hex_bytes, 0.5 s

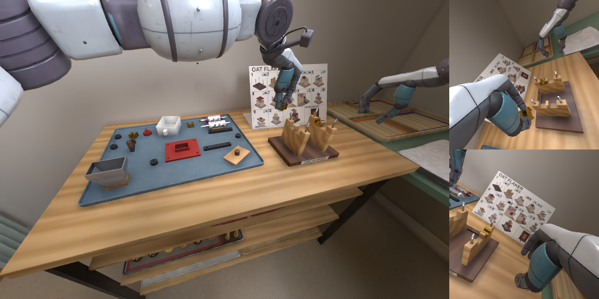R 531 233 501, -5 99 9, -21 -10 97, 47, tips 21 25 153, 30 91 154, 6 92 154. L 196 193 505, 3 100 2, -72 3 -69, 6, tips 22 -40 153, 24 -77 154, 9 -56 78. Camera 399, 0 62 78, 100 0 0

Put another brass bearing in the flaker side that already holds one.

8018028008008008009C4800800800800800800800800800B3D50B83E80B80BB2CFFF800800800800800800800800800
